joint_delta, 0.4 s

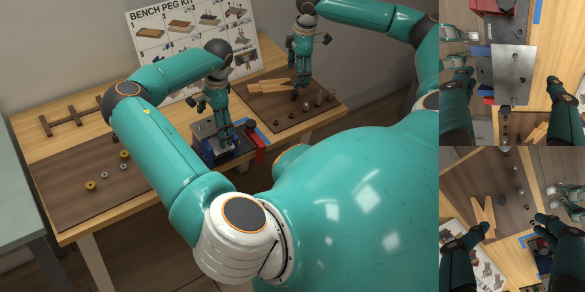R joints 77 68 -56 92 87 -92 -118, 515 -307 141, -1 0 -100, -93 38 0, 76, tips 0 -47 146, 12 46 147, -12 46 147. L joints 102 30 -85 82 -88 80 71, 490 -5 105, 1 3 -100, 100 -3 1, 125, tips 0 71 147, 12 -71 148, -12 -71 148. Torso joints 461. Base. Camera -182 425 934, 54 -37 -75, -53 -85 3

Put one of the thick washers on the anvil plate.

R500500500501500500500501t500500500i500500500 L508504504504506507501501t500505498i500498499m500498499
